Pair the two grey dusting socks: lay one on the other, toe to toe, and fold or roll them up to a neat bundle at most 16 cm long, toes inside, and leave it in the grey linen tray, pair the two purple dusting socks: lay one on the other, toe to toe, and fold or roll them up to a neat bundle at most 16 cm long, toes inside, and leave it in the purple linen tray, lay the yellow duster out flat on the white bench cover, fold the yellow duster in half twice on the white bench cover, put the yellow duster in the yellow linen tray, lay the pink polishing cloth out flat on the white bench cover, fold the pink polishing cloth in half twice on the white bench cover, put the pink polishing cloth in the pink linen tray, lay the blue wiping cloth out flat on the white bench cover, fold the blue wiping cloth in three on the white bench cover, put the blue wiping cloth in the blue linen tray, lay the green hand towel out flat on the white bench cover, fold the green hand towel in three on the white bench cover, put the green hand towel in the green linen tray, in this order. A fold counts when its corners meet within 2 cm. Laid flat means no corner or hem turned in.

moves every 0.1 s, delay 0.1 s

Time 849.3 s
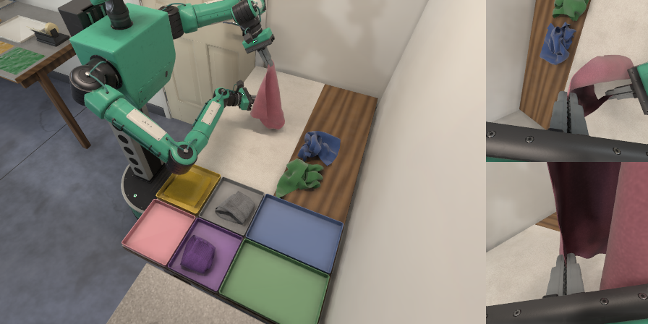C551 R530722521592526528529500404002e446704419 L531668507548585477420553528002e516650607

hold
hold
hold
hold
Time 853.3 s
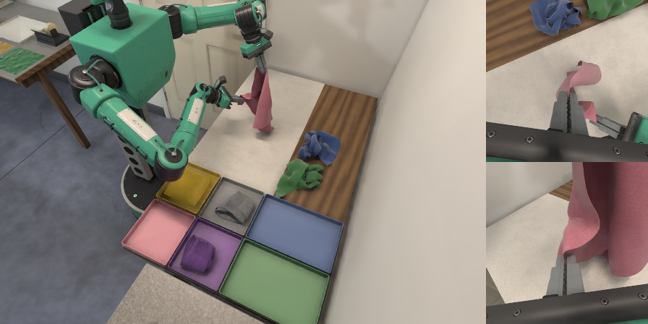C551 R501716513578549538544499410002e441688401 L524676508532593483422516439002e517656604

R480492490496496507500e499472486 L490505503495484508500
R480490489496496507500e497470485 L491504503495484508500
R479491488496496508500 L491504502495483507500
R480490488496496508500 L491503502495483507500
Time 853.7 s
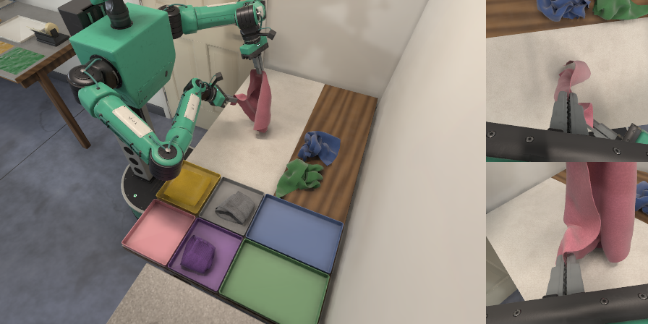C551 R493712509571559540549499413002e440677395 L521678510525595483438503422002e517658605

R481490487496495507500 L489504503495483508500
R482490487496494507500 L489504503495484509500
R483490487496495506500 L490504503496485508500
R488493492497496504500 L493502502498490505500
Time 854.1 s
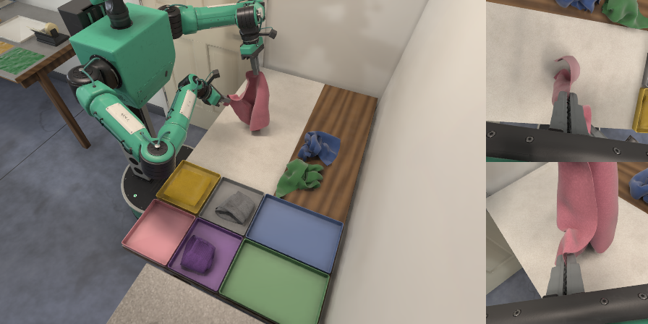C551 R487709504563567541555499416002e438669391 L517680511519597482456491411002e516660606

hold
hold
hold
hold
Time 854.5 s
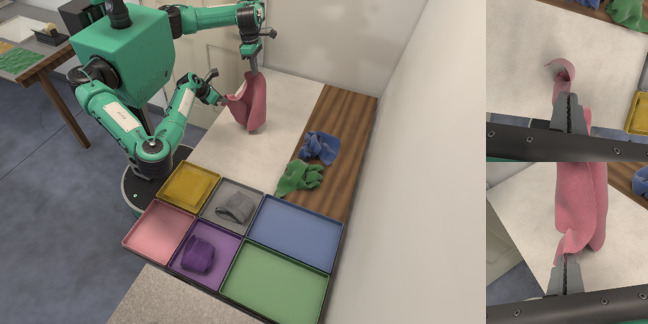C551 R485708502560569541557499418002e437665389 L516681511517597482462489408002e516661607

hold
L498499499
hold
L498499499
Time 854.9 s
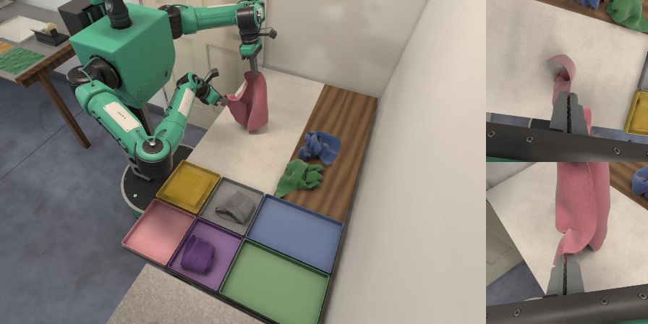C551 R485708502560569541557499418002e437665389 L516681511517597482461489408002e516661607

hold
hold
hold
R493494493497497501500 L494501500499494504500
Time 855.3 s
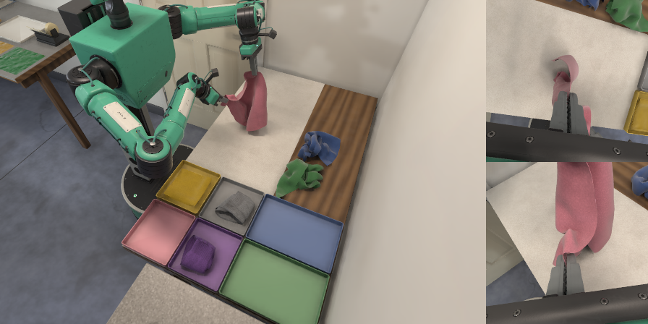C551 R485708502560569541557499418002e437665389 L516681511517597482461489408002e516661607

R488489487495493503500e489471488 L490503501499487508500
R485487483494491504500 L487504502499484510500
R486488483493492505500 L487503503499484510500
R487488483493492505500 L487503503498485510500
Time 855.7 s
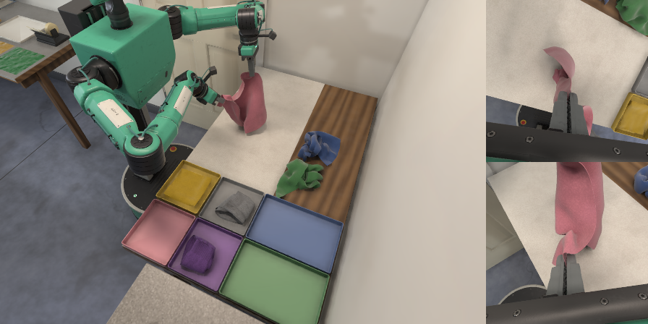C551 R481704497553574541564496424002e433656385 L512682511509598483479485403002e516662606

R488488484493492505500 L487504503498485510500
R489489484494491504500 L487504503499485510500
R489489483494491504500 L488503502499485510500
R490490484494492505500 L488502501499485510500
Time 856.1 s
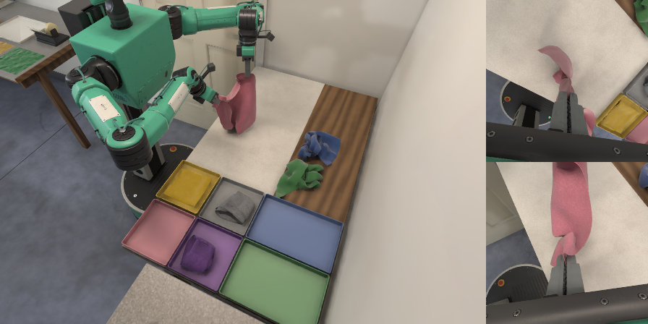C551 R476699489542582539575493434002e425644380 L507684513497598481507481402002e515665609

R492490485494493505500 L488503501499485510500
R493491486494493505500 L488503502499486509500
R493491486495493505500 L489503502500487508500
R494491486497494506500 L490502502500488508500
